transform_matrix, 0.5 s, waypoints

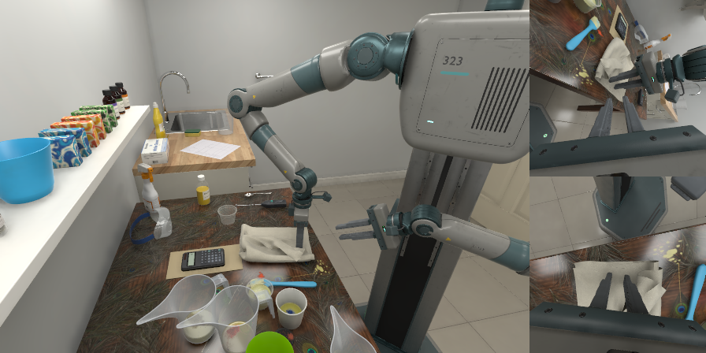R 130 -376 816, 0 1 -100, 91 42 0, 28. L 110 -233 912, 0 -85 -53, -17 -52 83, 24. Camera 862 -38 1508, -73 -50 -46, -56 83 0
right matrix: -0.425 0.905 -0.004 0.130 0.905 0.425 0.007 -0.376 0.008 0.000 -1.000 0.816; gripper: 0.028
left matrix: 0.986 -0.168 -0.001 0.110 -0.091 -0.524 -0.847 -0.233 0.142 0.835 -0.532 0.912; gripper: 0.024

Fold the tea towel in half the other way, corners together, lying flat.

right matrix: -0.425 0.905 -0.003 0.125 0.905 0.425 0.006 -0.379 0.007 -0.001 -1.000 0.811; gripper: 0.016
left matrix: 0.986 -0.168 -0.002 0.110 -0.091 -0.524 -0.847 -0.234 0.141 0.835 -0.532 0.912
